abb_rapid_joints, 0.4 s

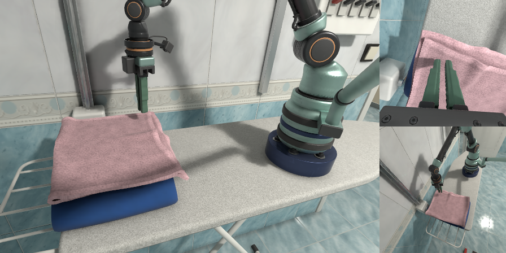R joints -21 29 98 54 -40, 412 157 1000, 0 0 -100, -87 49 0, 8. Camera 69 610 1244, 36 -81 -47, -90 -43 5
MoveAbsJ [-20.9,28.5,98.0,53.5,-39.7], vmax, fine, tool0;
g_MoveTo 8.0;

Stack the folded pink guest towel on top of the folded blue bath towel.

MoveAbsJ [-18.8,27.8,98.6,53.6,-83.4], vmax, fine, tool0;
g_MoveTo 21.5;
